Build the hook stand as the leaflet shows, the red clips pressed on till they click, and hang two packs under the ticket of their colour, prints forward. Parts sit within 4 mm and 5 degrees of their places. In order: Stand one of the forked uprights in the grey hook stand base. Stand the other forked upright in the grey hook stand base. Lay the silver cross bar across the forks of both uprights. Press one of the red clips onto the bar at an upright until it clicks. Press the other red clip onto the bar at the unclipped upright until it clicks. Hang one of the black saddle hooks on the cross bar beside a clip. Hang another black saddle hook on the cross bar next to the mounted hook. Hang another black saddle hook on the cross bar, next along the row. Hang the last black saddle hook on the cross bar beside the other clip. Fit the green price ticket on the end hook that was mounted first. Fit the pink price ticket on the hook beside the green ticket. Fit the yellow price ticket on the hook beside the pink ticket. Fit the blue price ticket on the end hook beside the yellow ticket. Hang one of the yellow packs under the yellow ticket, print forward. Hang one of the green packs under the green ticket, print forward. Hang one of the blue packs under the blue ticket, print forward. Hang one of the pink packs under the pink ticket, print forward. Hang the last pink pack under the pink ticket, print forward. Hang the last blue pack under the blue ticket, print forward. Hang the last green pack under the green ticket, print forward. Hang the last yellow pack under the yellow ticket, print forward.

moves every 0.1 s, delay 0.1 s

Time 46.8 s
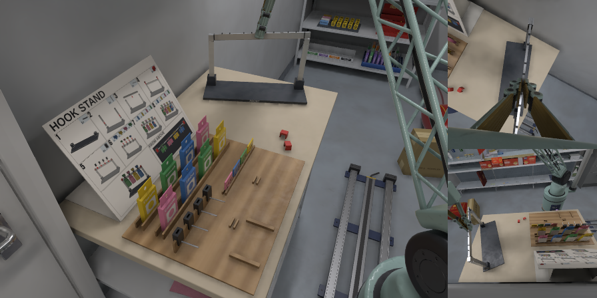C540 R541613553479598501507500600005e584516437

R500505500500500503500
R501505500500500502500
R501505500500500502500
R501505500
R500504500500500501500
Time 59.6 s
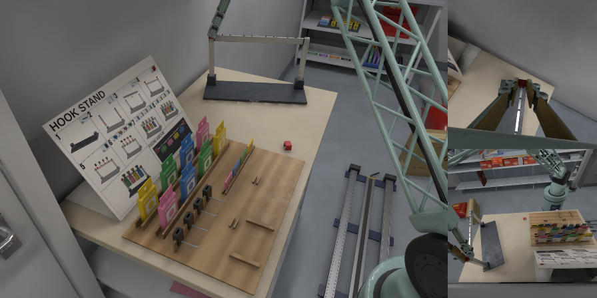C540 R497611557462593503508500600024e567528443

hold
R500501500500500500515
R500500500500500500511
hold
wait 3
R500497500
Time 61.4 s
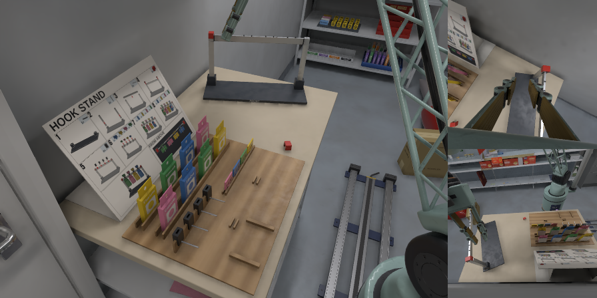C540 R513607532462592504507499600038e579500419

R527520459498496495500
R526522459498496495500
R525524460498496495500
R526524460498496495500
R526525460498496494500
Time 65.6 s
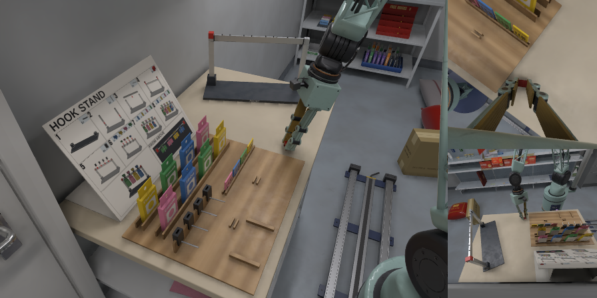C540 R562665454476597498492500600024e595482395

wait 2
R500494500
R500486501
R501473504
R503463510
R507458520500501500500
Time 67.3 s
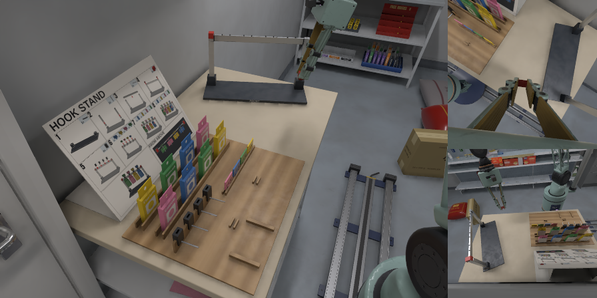C540 R576616500476597499500501600024e604481394

R512479549501503501500
R512482551501503501500
R513485552502503500500
R513488552502503500500
R513489552
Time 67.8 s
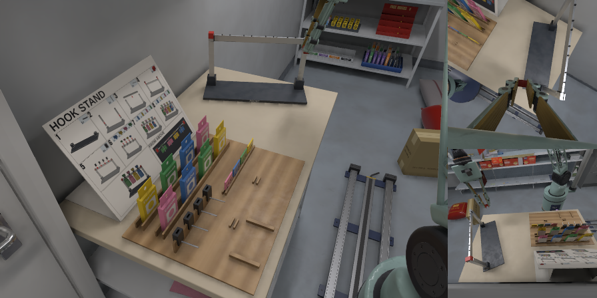C540 R583607527476597500505501600024e606491411

R512491553502502501500
R511492551
R510494541
R507498530502501500500
R504503519
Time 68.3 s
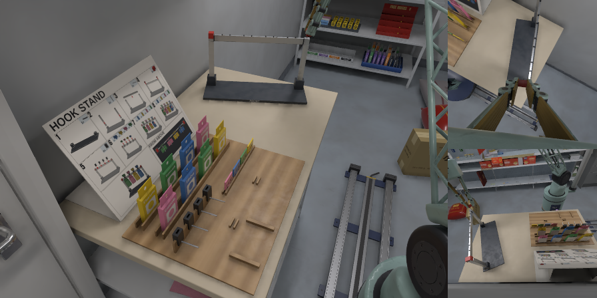C540 R588603548476597501507501600024e609506429

R501506510
R500507504
R500504500
R500502500
hold
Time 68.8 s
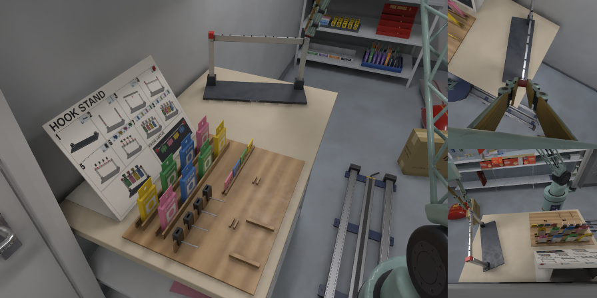C540 R588605550476597502507500600024e609507431

hold
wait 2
R500501500
R499503500500501500500
R499505500
R500506499500501500500
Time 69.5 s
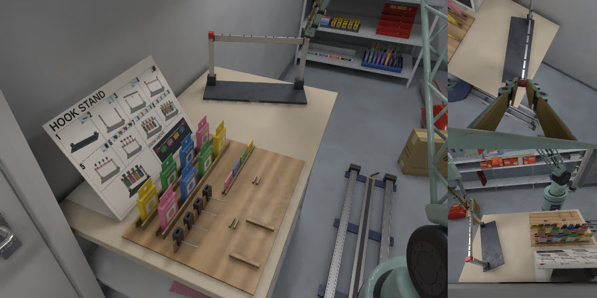C540 R588607550476597502508500600024e609507431

R500506499
R500506500
R500506501
R500506500
R500505500
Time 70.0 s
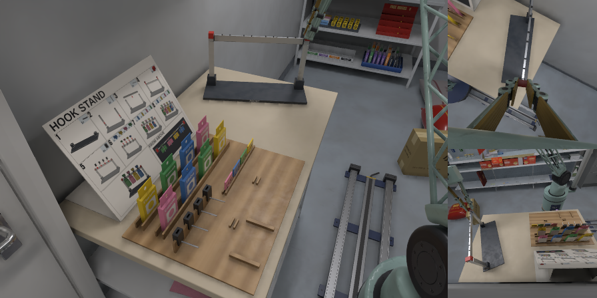C540 R588610550476597502509500600024e609507431

R500505500
R500505500
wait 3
R500500500
hold
hold
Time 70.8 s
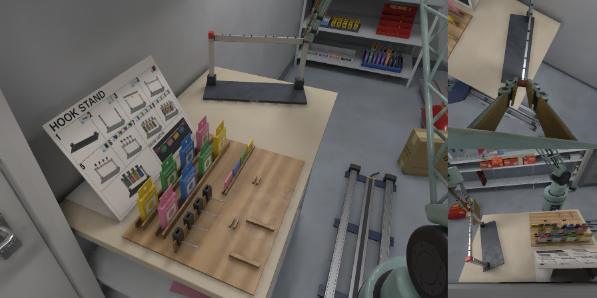C540 R588611550476597502509500600024e609507431

hold
R500500500500500500514
R500500500500500500511
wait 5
R500495500
R500490499
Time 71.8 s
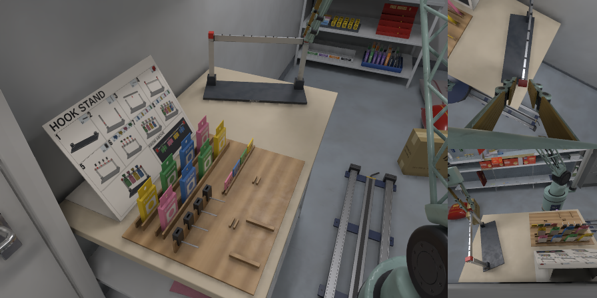C540 R588610550476597502509500600035e609507431

R499485496
R496483492
R491484480
R485488467500499500489
R481491456500498500500
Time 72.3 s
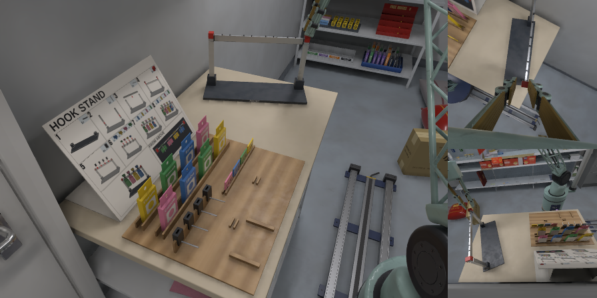C540 R584603541476597503508499600035e607500423

R478495451499496500500
R477498449498494501500
R477501450498492501500
R477503450498491501500
R475504449497489501500
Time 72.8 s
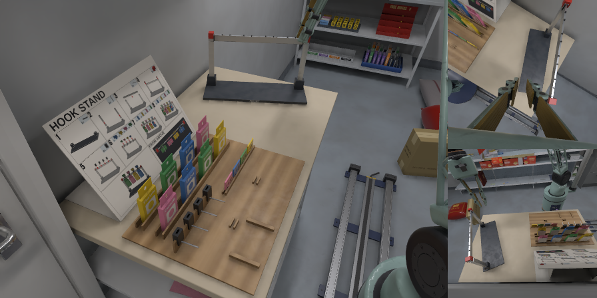C540 R572602515475597501497499600024e603485402

R476505450497488501500
R475507450497488502500
R475508450497488502500
R475510451497488502500
R475511451497489502500
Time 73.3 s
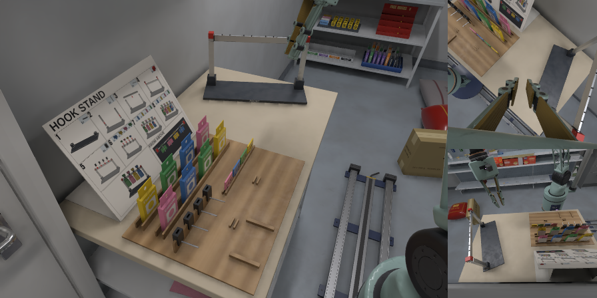C540 R558606488473596494476500597024e599478386

R475511452497489502500
R475512452497488501500
R474513452497488501500
R474514452497488502500
R475513452497488502500
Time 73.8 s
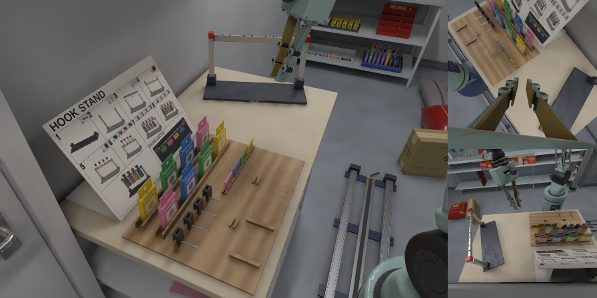C540 R546613464473596487459501591024e594473375

R475514452497488502500
R475514451497488502500
R475514451497489502500
R475513452497489502500
R475513452497488502500
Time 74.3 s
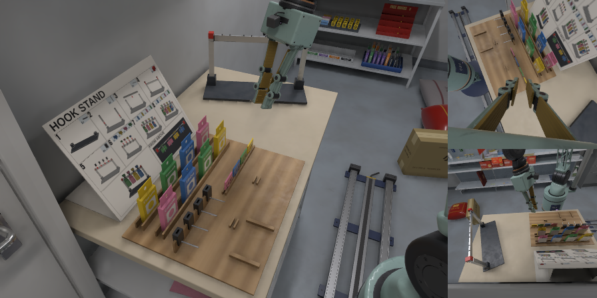C540 R531621436475594478439502579024e589471366

R475513453498488503500
R474514453498489503500
R473513452497489503500
R472513454497489502500
R471514454497489502500
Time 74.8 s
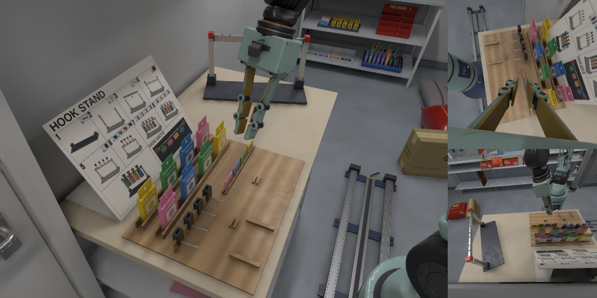C540 R517628410478593472424502565024e583470360

R470514455498489503500
R469514455497488503500
R469513456497489503500
R468514456497491503500
R469514455498492503500
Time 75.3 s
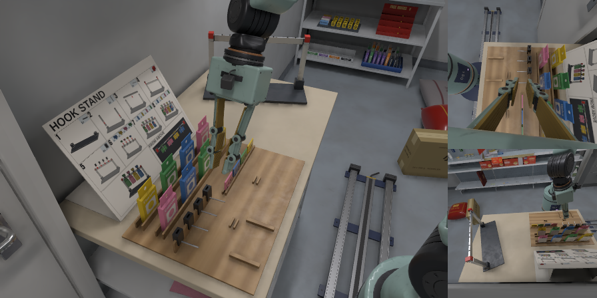C540 R500636386483592466412502548024e572472357

R468515457498494503500
R467515457498496503500
R468514459498498503500
R474512466498499502500
R481511475
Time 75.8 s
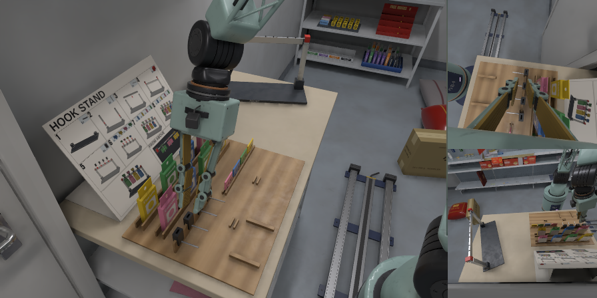C540 R485643366485592464409501541024e560474353

R488510485
R493508493
R497506499
R498505500
hold
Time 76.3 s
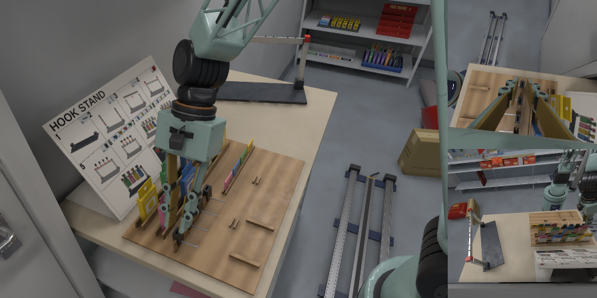C540 R481647360484591463409501541024e555476354

hold
hold
R500506501
R500513501
R499516501
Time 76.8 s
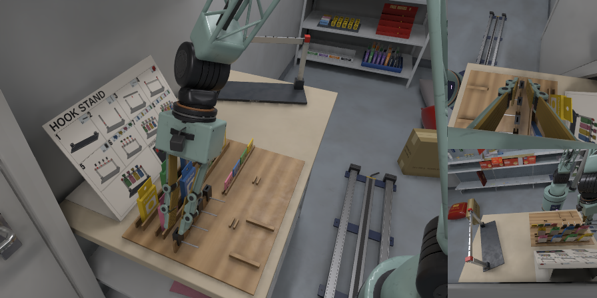C540 R481649361483591463409500542024e553477355

R500514500
R501509500
hold
hold
R499500501501500500484
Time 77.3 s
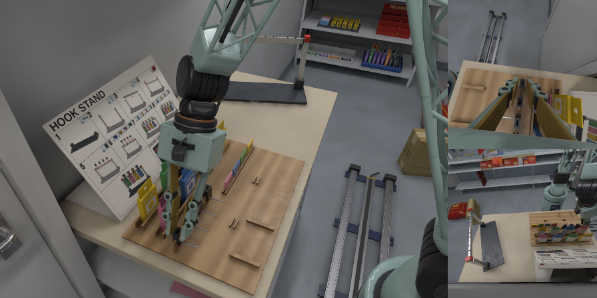C540 R481654361483591463409500541024e551479357

hold
R500500500
hold
hold
hold
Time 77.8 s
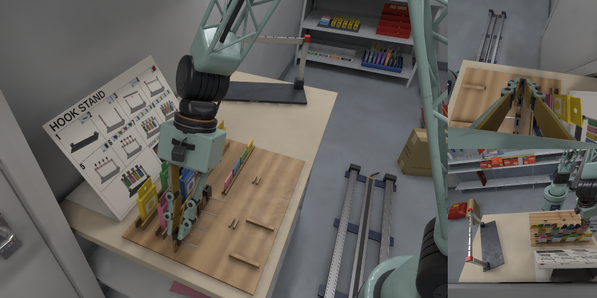C540 R481654361483591463409500541014e551479357

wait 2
R500493500
R500486500
R500479500
R500478502
R501477510
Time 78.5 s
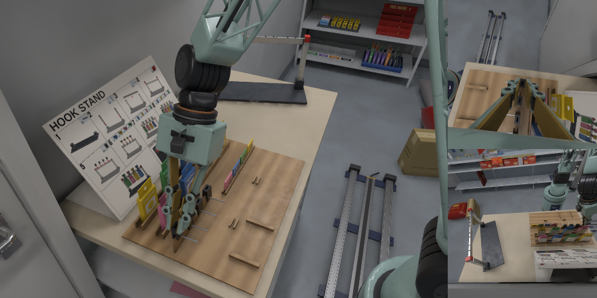C540 R481646361483592464409499542014e557476353

R502478520499500500500
R504475532499502500500
R505472541499504500500
R506472547500506499500
R506474549500508499500
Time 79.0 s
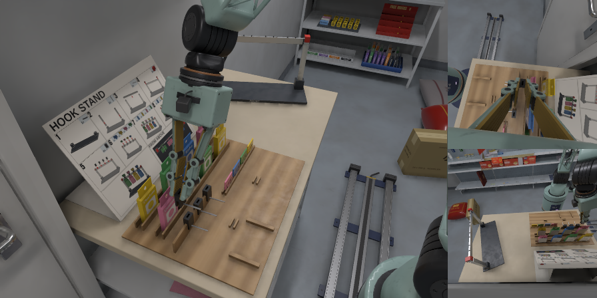C540 R484631381480591464412500548014e566473356

R506476549500510499500
R506478550501511499500
R506480551501511499500
R507482553501511499500
R507485554501511500500
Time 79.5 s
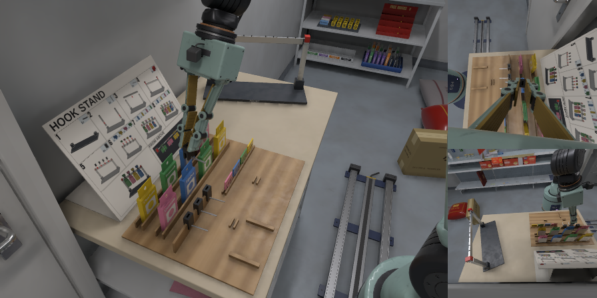C540 R487620406474591467422501563014e572473362

R507486554501512500500
R507488554502512500500
R507489554502512499500
R507490554501512499500
R507490554501511500500
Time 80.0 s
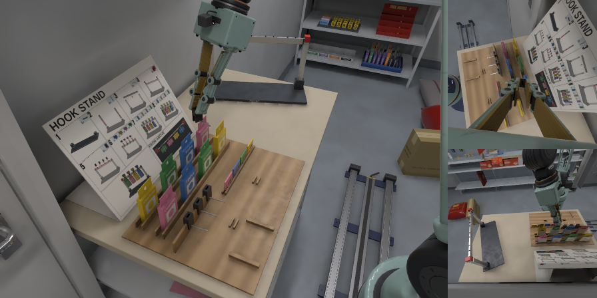C540 R492612437468591474439501579014e574476372

R507492556502511500500
R507492555502512500500
R508491555502512500500
R508491555502512500500
R508490555501512500500
